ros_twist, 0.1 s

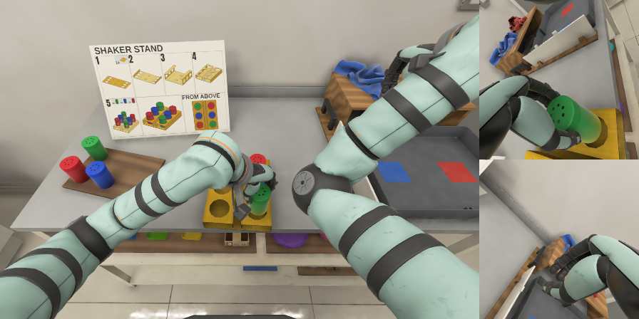R 513 -292 1132, 14 -1 -99, 99 -5 14, 12, tips 13 27 104, 17 52 106, 3 52 105. L 407 -44 938, 0 0 -100, -60 80 0, 39, tips 13 -14 104, 19 -66 106, 4 -64 105. Base. Head 0 42. Camera 141 0 1368, 65 0 -76, 0 -100 0

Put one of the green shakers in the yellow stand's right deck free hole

right_twist: {linear: {x: 0.000, y: 0.003, z: 0.001}, angular: {x: 0.00, y: 0.00, z: 0.00}}
right_gripper: {position: 0.013}
right_thumb: {thumb_x: 0.000, thumb_y: 0.000, thumb_z: 0.000}
right_index: {index_x: 0.000, index_y: 0.000, index_z: 0.000}
right_middle: {middle_x: 0.000, middle_y: 0.000, middle_z: 0.000}
left_twist: {linear: {x: 0.002, y: -0.001, z: -0.107}, angular: {x: 0.00, y: 0.00, z: 0.00}}
left_gripper: {position: 0.024}
left_thumb: {thumb_x: 0.018, thumb_y: 0.000, thumb_z: 0.000}
left_index: {index_x: -0.004, index_y: -0.017, index_z: 0.002}
left_middle: {middle_x: 0.000, middle_y: 0.000, middle_z: 0.000}
cmd_vel: {linear: {x: 0.000, y: 0.000}, angular: {z: 0.00}}
head: {pan: 0.00, tilt: 0.00}
